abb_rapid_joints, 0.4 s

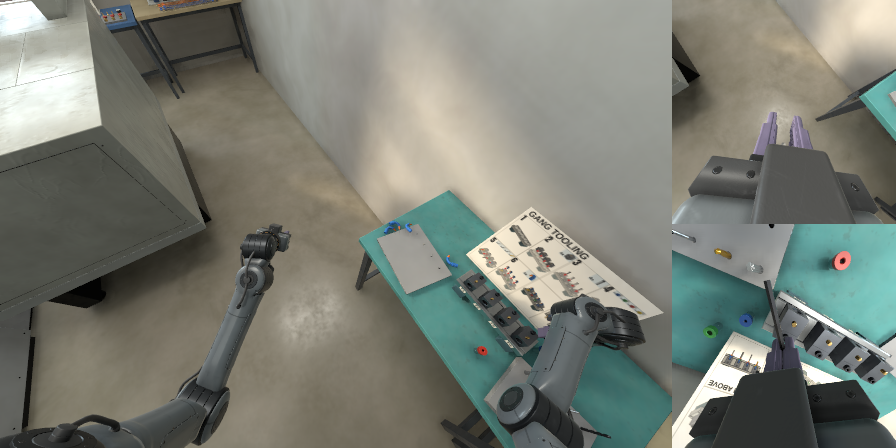R joints 29 18 28 57 60 -91 92, 450 -598 1018, 0 0 -100, 8 100 0, 5. L joints -3 5 -3 112 15 -71 -11, 531 294 1103, 60 12 -79, 4 -99 -12, 22. Torso joints 678. Base. Head 15 60. Camera 225 17 1795, 49 13 -86, 26 -97 0
T_ROB_R: MoveAbsJ [28.8,18.0,28.1,56.8,60.0,-90.5,91.9], vmax, fine, tool0;
T_ROB_R: g_MoveTo 5.3;
T_ROB_L: MoveAbsJ [-2.6,4.8,-2.5,111.5,14.9,-71.5,-11.4], vmax, fine, tool0;
T_ROB_L: g_MoveTo 21.5;
Set_torso [677.8];
Set_base [0.0,0.0,0.0];
Set_head [14.9,59.5];

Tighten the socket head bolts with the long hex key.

T_ROB_R: MoveAbsJ [30.0,16.5,31.7,54.2,57.5,-86.0,92.2], vmax, fine, tool0;
T_ROB_R: g_MoveTo 0.0;
Set_base [0.0,-0.1,0.0];
